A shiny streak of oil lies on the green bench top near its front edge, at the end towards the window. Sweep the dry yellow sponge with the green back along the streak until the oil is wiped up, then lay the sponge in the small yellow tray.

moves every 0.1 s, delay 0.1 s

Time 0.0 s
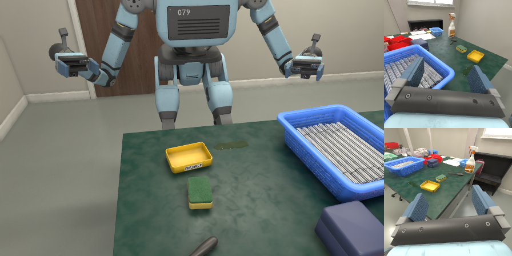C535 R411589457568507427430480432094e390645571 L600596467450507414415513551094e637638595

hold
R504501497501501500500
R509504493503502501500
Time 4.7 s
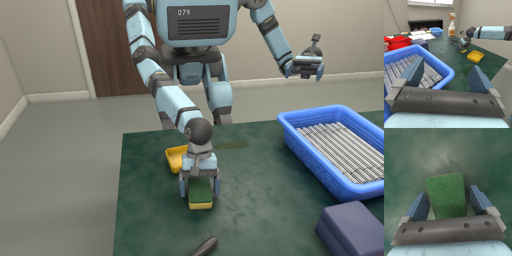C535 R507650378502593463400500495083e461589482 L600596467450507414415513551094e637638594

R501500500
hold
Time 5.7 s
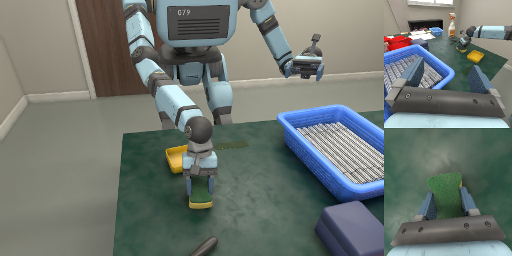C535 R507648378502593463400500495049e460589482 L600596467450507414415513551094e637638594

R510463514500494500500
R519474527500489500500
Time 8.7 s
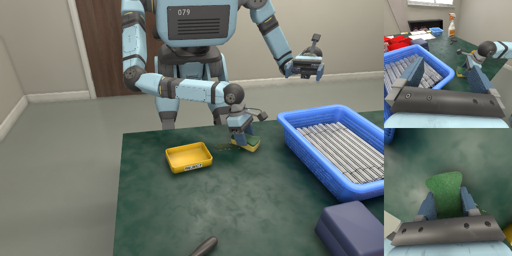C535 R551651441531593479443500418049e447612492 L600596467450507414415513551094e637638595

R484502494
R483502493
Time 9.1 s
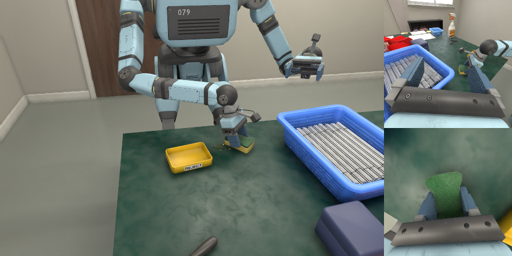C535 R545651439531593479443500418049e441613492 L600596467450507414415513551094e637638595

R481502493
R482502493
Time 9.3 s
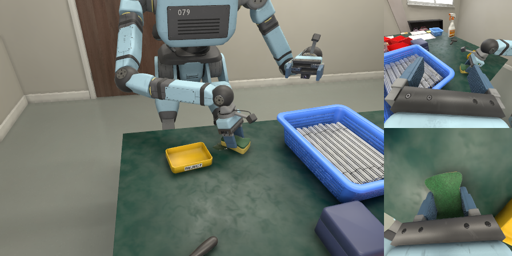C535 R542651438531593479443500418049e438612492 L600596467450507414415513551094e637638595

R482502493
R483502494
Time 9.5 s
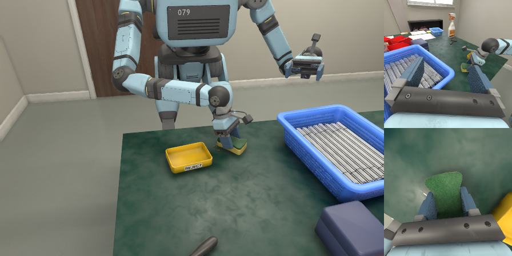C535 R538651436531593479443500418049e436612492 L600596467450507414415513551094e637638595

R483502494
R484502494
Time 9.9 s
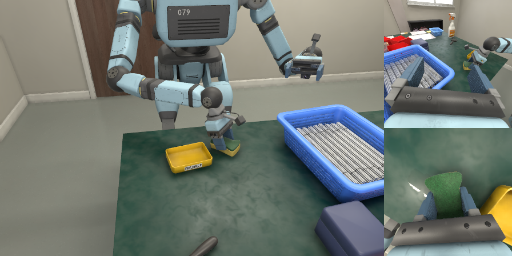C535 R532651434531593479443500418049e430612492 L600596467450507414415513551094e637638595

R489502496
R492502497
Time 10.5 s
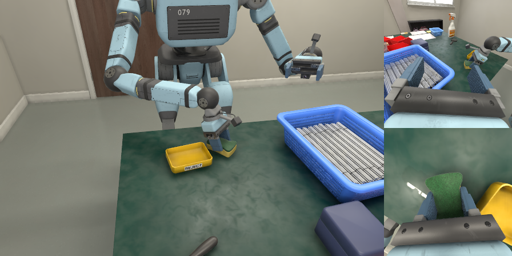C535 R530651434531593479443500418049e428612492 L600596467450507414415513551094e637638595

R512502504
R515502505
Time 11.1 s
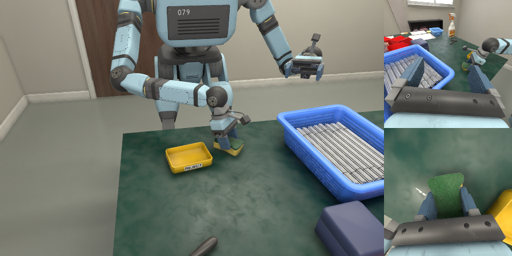C535 R538651436530593479443500418049e434612492 L600596467450507414415513551094e637638595

R518502506
R518502506e516503503
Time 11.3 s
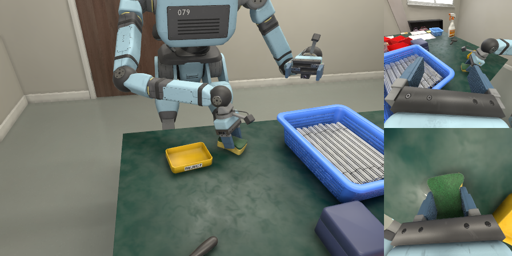C535 R541651437530593479443500418049e437612491 L600596467450507414415513551094e637638595

R518502506
R517502506
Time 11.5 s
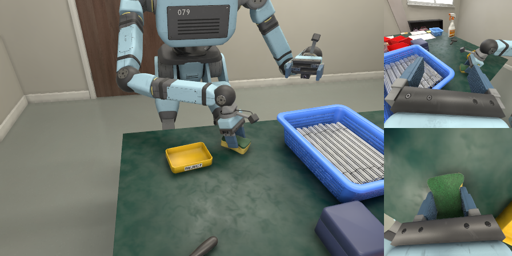C535 R545651438530593479443500418049e440612492 L600596467450507414415514551094e637638595

R516501506
R515501506
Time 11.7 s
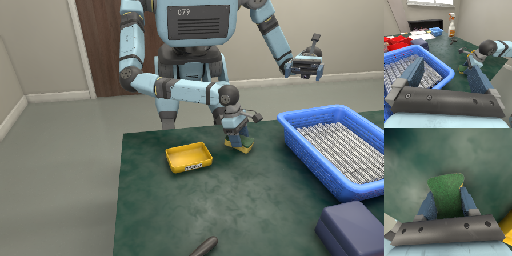C535 R548651439530593478443500418049e443612492 L600596467450507414415513551094e637638595

R513502505
R512502504
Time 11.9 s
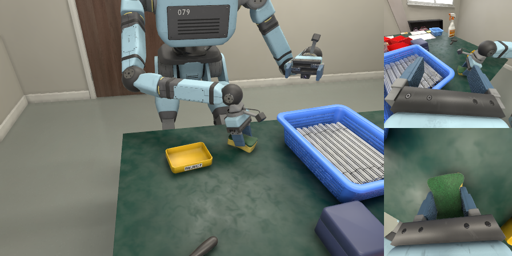C535 R551651440530593478443500418049e446612492 L600596467450507414415513551094e637638595

R511501504
R509501503
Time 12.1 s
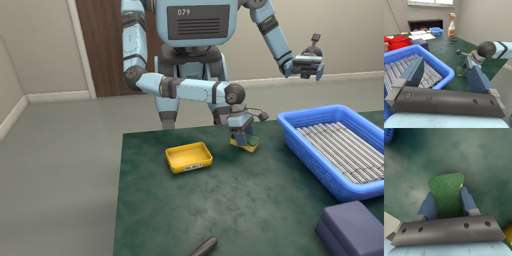C535 R553651441530593478443500418049e448612492 L600596467450507414415513551094e637638595

hold
hold
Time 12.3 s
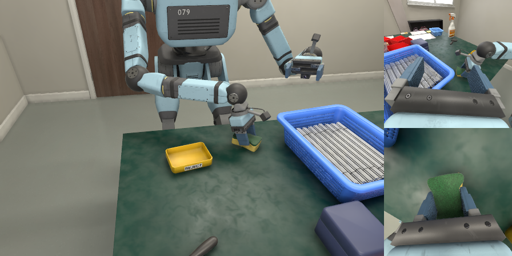C535 R554651442530593478443500418049e449612492 L600596467450507414415513551094e637638595

hold
R502494501
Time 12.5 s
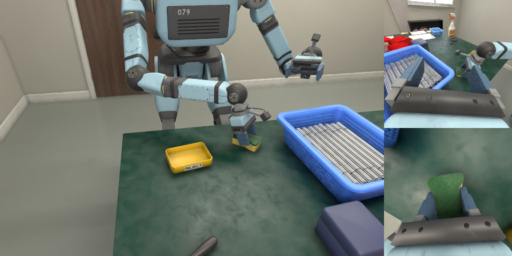C535 R554651442530593478443500418049e449612492 L600596467450507414415513551094e637638595

R501483500
R498468499500498500500
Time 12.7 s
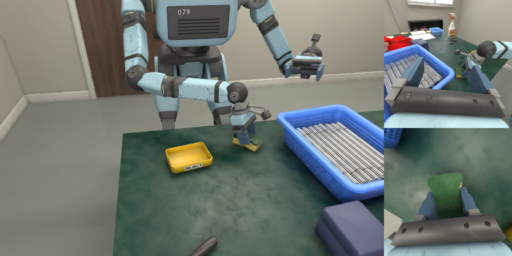C535 R555649442530593479443500418049e449611492 L600596467450507414415513551094e637638595

R492459497500496500500
R480469491500490500500
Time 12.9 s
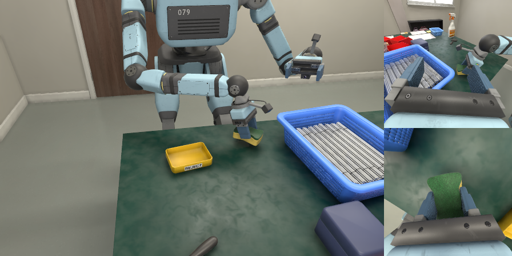C535 R554641441531593479445500417049e448609490 L600596467450507414415513551094e637638595

R468487485501484500500
R463498482501482500500e469498497
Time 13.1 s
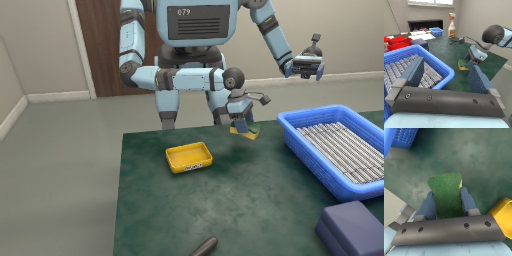C535 R549635439532593482453500412049e444606488 L600596467450507414415513551094e637638595

R462502483500482500500
R463503484500482500500
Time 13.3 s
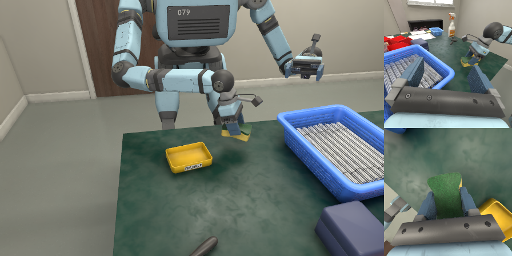C535 R540635435535593487465500406049e438605487 L600596467450507414415513551094e637638595

R462502483500481500500
R462503483500481500500
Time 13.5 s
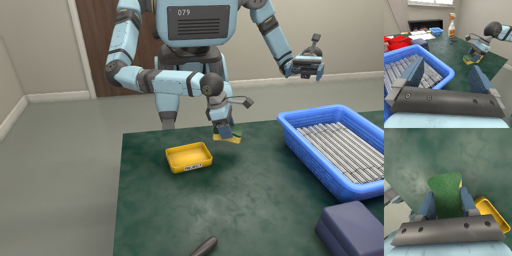C535 R532636432536593492479500402049e431604487 L600596467450507414415513551094e637638594

R462503483500482500500
R463502483500482500500
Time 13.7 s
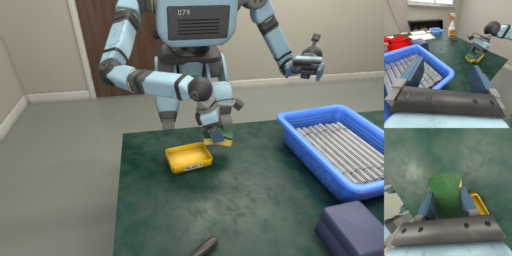C535 R523636428537593497493500400049e426603486 L600596467450507414415513551094e637638594

R462502483500482500500
R463502483500482500500
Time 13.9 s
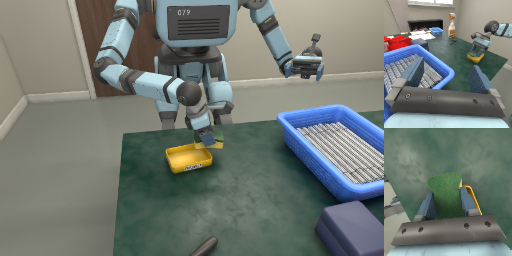C535 R515637425537593502507500400049e421601486 L600596467450507414415513551094e637638594

R465503485500483501500
R473502488500487501500
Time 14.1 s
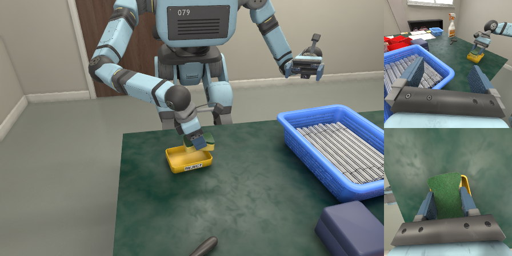C535 R507637421537593507521500402049e418600486 L600596467450507414415513551094e637638594

R483501492500491500500
R492500496
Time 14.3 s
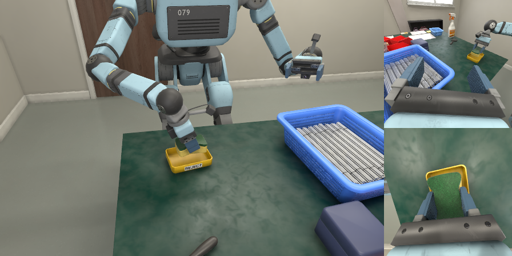C535 R501638419535593511530500404049e416598486 L600596467450507414415513551094e637638594

hold
hold
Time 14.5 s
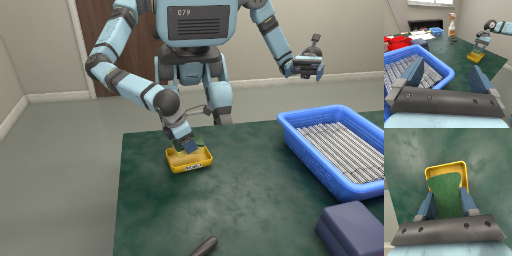C535 R500638418535593512532500405049e415598485 L600596467450507414415513551094e637638594

R500505501
R500510501
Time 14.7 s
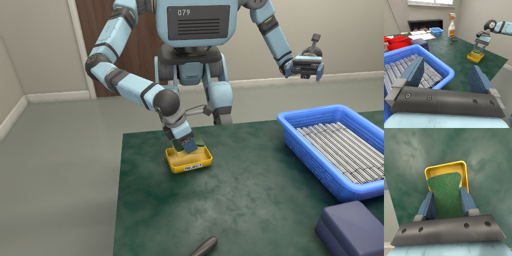C535 R500638418535593511531500405049e415597485 L600596467450507414415513551094e637638594

R500513500
R500514500
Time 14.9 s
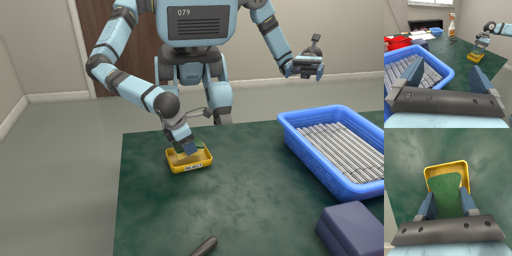C535 R500641418535593512532500405049e415598486 L600596467450507414415513551094e637638594

R500516500
R500516500
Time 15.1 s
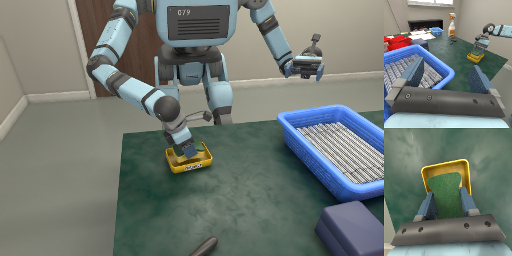C535 R500644418535593511531500405049e416599486 L600596467450507414415513551094e637638594

R500513501
R500510501500500500519
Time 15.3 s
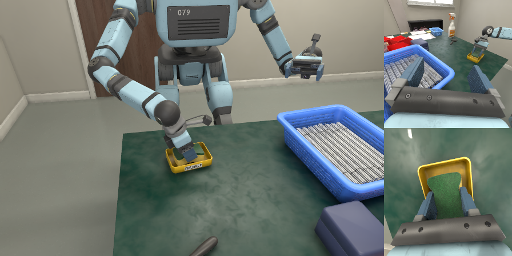C535 R500647418535593512531500405049e416601487 L600596467450507414415513551094e637638594

R500506500
hold
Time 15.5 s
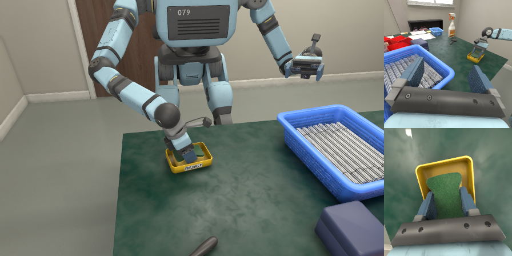C535 R500649419535593512531500405049e416601487 L600596467450507414415513551094e637638594

hold
hold
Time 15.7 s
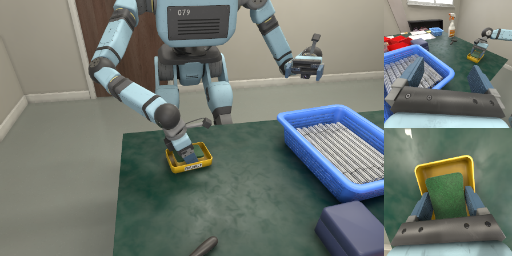C535 R500650419535593512531500405068e417602487 L600596467450507414415513551094e637638594

hold
hold
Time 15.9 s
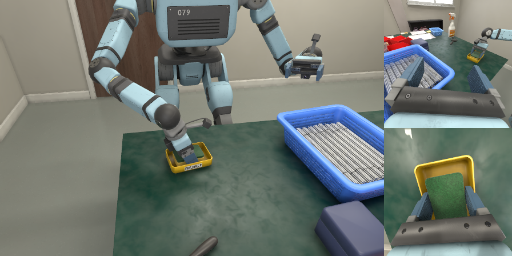C535 R500650419535593512531500405068e417602487 L600596467450507414415513551094e637638594

hold
R500493500e501501500
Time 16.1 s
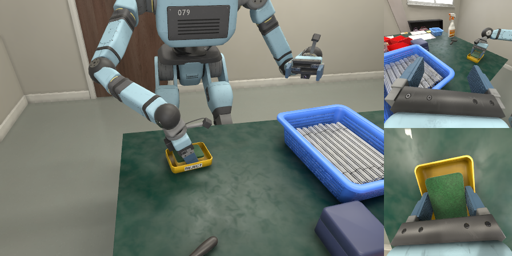C535 R500650419535593512531500405068e417602487 L600596467450507414415513551094e637638594

R500486500
R500478500
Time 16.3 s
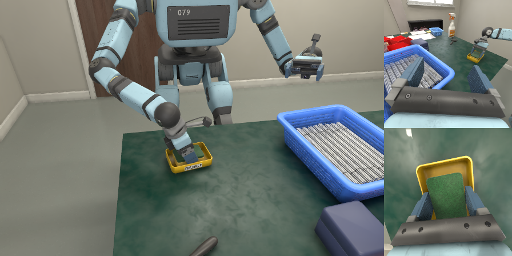C535 R500647419535593512531500405068e417602487 L600596467450507414415513551094e637638594

R498471499
R493464497
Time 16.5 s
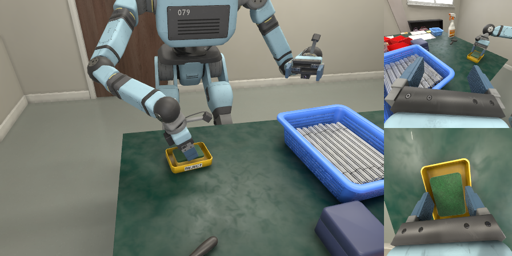C535 R500642419535593511531500405068e416600487 L600596467450507414415513551094e637638595

R487460496500500500526
R485460495
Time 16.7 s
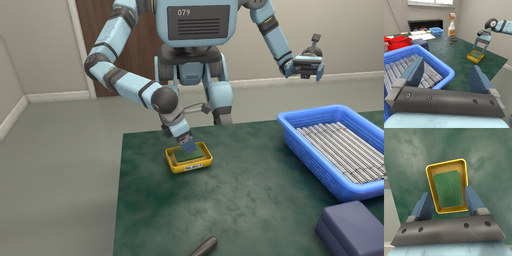C535 R498634418535593511531500405068e414597486 L600596467450507414415513551094e637638595

R486464495
R490473496
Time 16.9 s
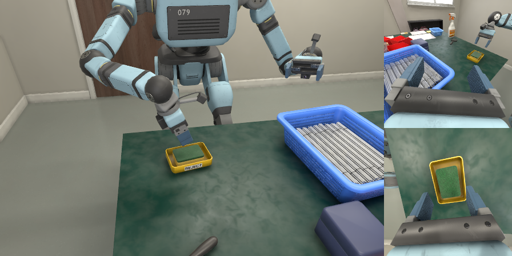C535 R495625417535593511531499405082e411594485 L600596467450507414415513551094e637638595

R494483498
R497492499
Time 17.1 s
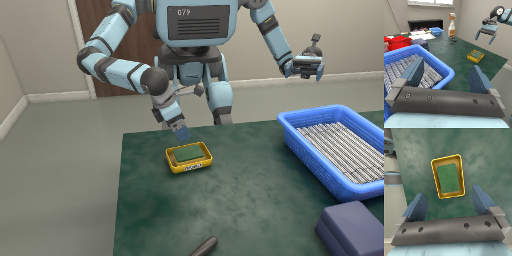C535 R493620416535593511531499405094e409591484 L600596467450507414415513551094e637638595

hold
hold
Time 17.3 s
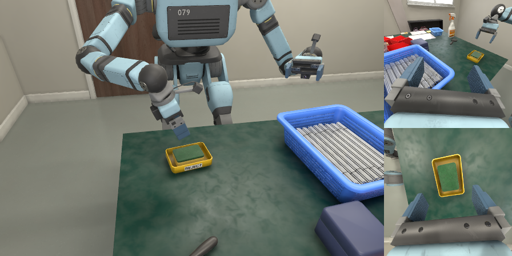C535 R492618416535593511531500405094e409590484 L600596467450507414415513551094e637638595

hold
hold
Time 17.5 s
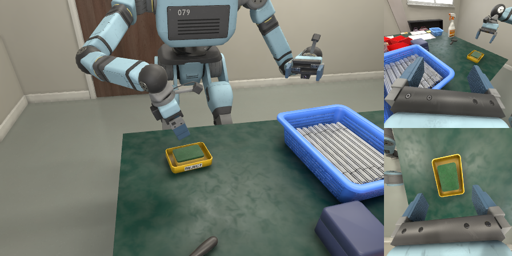C535 R492618416535593511531500405094e409590484 L600596467450507414415513551094e637638594

hold
hold
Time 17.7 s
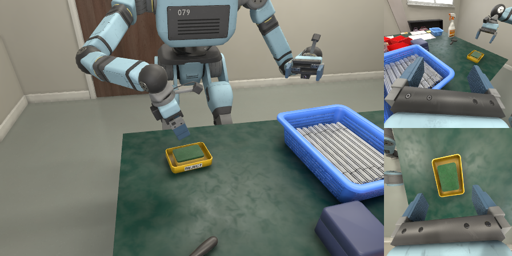C535 R492618416535593511531500405094e409590484 L600596467450507414415513551094e637638594

hold
hold
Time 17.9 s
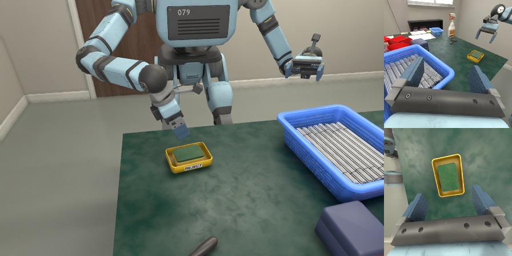C535 R492618416535593511531500405094e409590484 L600596467450507414415513551094e637638594

hold
hold
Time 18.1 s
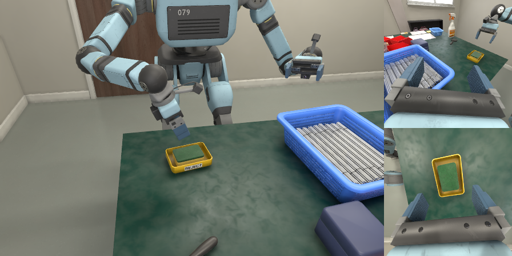C535 R492618416535593511531500405094e409590484 L600596467450507414415513551094e637638594

hold
hold
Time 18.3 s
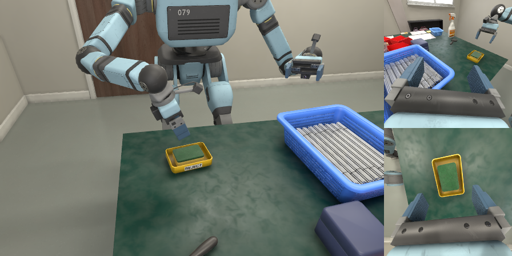C535 R492618416535593511531500405094e409590484 L600596467450507414415513551094e637638594

hold
hold
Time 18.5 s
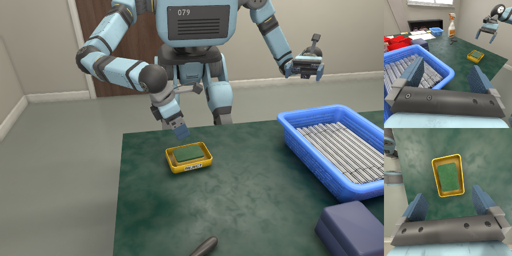C535 R492618416535593511531500405094e409590484 L600596467450507414415513551094e637638594

done
